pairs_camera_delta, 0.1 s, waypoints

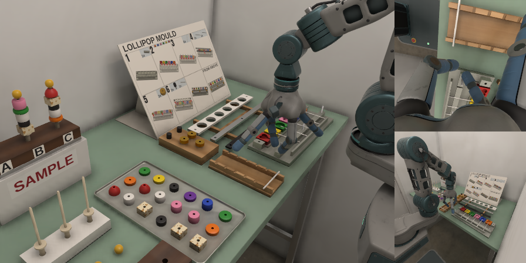R 218 35 929, 0 89 46, -32 -44 84, 15, tips 0 -17 157, 124 0 139, 0 17 157, -124 0 138. Base. Camera 1434, 4 -85 -52

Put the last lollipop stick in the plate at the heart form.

position x=-7 y=+14 z=-23 rotation rx=-0.7 ry=-10.1 rz=-6.7 thumb thumb_x=+0 thumb_y=-1 thumb_z=+0 index index_x=+0 index_y=+0 index_z=+0 middle middle_x=+0 middle_y=+0 middle_z=+0 ring ring_x=+0 ring_y=+0 ring_z=+0 | base forward=+0 left=+0 turn_left=+0.0
